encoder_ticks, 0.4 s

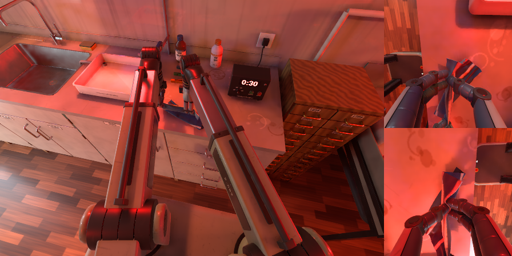R joints -31 96 181 0 -97 -149, 561 140 988, 0 0 -100, -100 -1 0, 0, tips 0 -6 144, 12 7 146, -12 6 146. L joints 12 98 111 0 -98 166, 563 283 997, 0 0 -100, 100 -3 0, 0, tips 0 6 144, 12 -7 145, -12 -7 145. Torso joints 655. Camera 31 16 1615, 56 12 -82, 21 -98 0
1694,3146,181,2049,949,349,0,0,-6,144,12,7,146,-12,6,146,2190,3167,111,2050,927,3932,0,0,6,144,12,-7,145,-12,-7,145,655

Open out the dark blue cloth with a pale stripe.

1705,3163,196,2049,932,338,0,0,-2,142,12,4,144,-12,3,144,2182,3185,129,2050,910,3939,0,0,3,143,12,-5,144,-12,-5,144,655
